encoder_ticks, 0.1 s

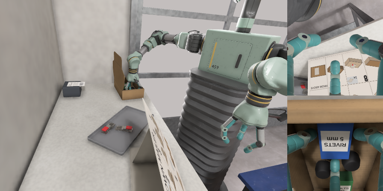R joints 93 105 -126 111 -123 70 -140, 208 -565 33, 0 0 -100, 64 -77 0, 65, tips 0 -40 146, 35 20 146, -35 20 146. L joints 81 51 -78 132 -132 120 110, 367 210 201, 0 0 -100, 35 94 0, 52, tips 0 34 147, 30 -17 147, -30 -17 147. Torso joints 465. Base. Camera 895 287 549, -62 -65 -44, -75 66 8
3107,3247,612,3309,647,2842,459,65,0,-40,146,35,20,146,-35,20,146,2965,2625,1157,3555,544,3408,3301,52,0,34,147,30,-17,147,-30,-17,147,465,0,0,2048

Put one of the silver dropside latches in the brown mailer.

3103,3254,632,3317,644,2862,449,65,0,-40,146,35,21,146,-35,20,146,2965,2625,1157,3555,544,3408,3301,53,0,34,147,30,-17,147,-30,-17,147,465,0,0,2048
